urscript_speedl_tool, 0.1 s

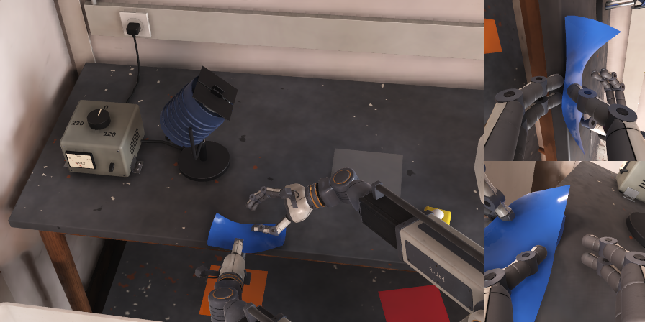R -48 1431 1164, -90 43 2, -14 -33 93, 40, tips 0 -29 146, 12 28 146, -12 28 146. L -91 1444 1070, 9 42 90, 18 -90 41, 4, tips 0 12 146, 12 -9 147, -12 -9 147. Camera 1453, -4 73 69, 100 6 0

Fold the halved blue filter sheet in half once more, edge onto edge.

speedl(in_tool([0.000, 0.000, 0.000, 0.00, 0.00, 0.00]), a=5) # right
rq_move(168) # right
set_thumb([0.000, 0.000, 0.000]) # right
set_index([0.000, 0.000, 0.000]) # right
set_middle([0.000, 0.000, 0.000]) # right
speedl(in_tool([0.003, -0.003, -0.003, 0.00, 0.00, 0.00]), a=5) # left
rq_move(207) # left
set_thumb([0.000, 0.000, 0.000]) # left
set_index([0.000, 0.000, 0.000]) # left
set_middle([0.000, 0.000, 0.000]) # left
